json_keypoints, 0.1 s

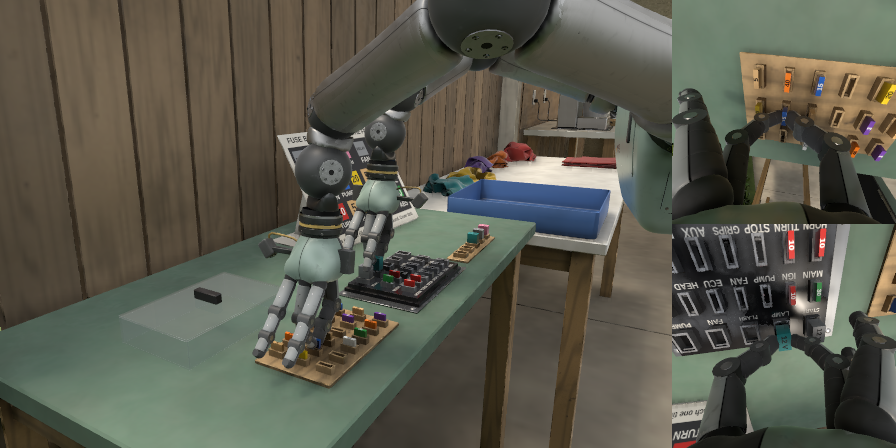R 539 49 58, 3 12 -99, 17 98 13, 9, tips 0 -14 144, 23 79 145, 0 13 146, -23 79 145. L 535 351 33, 2 12 -99, -17 -98 -12, 0, tips 0 9 144, 23 -93 137, 0 -7 146, -23 -92 138. Base. Camera 262 951 373, 36 -90 -26, -93 -37 -1
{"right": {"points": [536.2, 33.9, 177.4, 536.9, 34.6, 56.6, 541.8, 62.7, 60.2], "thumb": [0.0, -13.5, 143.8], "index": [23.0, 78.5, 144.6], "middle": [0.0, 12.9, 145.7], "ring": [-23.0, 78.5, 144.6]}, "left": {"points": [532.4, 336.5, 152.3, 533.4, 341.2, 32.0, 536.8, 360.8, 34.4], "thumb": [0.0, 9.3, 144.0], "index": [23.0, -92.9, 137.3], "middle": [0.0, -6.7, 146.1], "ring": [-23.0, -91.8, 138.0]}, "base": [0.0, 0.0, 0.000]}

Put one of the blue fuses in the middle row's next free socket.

{"right": {"points": [535.3, 33.4, 168.2, 536.2, 38.0, 47.9, 539.7, 57.6, 50.3], "thumb": [0.0, 7.9, 132.7], "index": [23.0, 78.2, 144.8], "middle": [0.0, -19.6, 126.5], "ring": [-23.0, 78.2, 144.8]}, "left": {"points": [532.2, 337.6, 161.6, 533.2, 342.2, 41.2, 536.6, 361.8, 43.7], "thumb": [0.0, -12.2, 131.8], "index": [23.0, -90.1, 139.1], "middle": [0.0, 26.0, 124.5], "ring": [-23.0, -90.8, 138.4]}}
